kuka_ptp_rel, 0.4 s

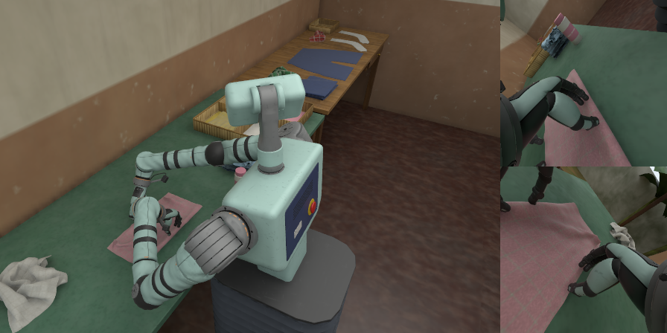R joints 69 12 -45 30 113 -83 -57, 574 -19 23, 0 0 -100, -12 99 0, 36, tips 13 15 105, 18 63 105, 3 64 105. L joints 39 18 -39 93 84 -90 -13, 418 -16 25, -1 0 -100, 0 100 0, 36, tips 13 -15 105, 18 -64 106, 3 -63 105. Torso joints 255. Base. Camera -255 678 1016, 37 -71 -60, -88 -47 2

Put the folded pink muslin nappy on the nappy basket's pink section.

R: PTP_REL {A1 0.74, A2 -1.12, A3 0.43, A4 -3.12, A5 0.17, A6 0.12, A7 -1.96}
R: GRIP(35.5)
L: PTP_REL {A1 -0.27, A2 -0.32, A3 0.16, A4 -0.96, A5 -0.63, A6 0.96, A7 -1.54}
L: GRIP(35.9)
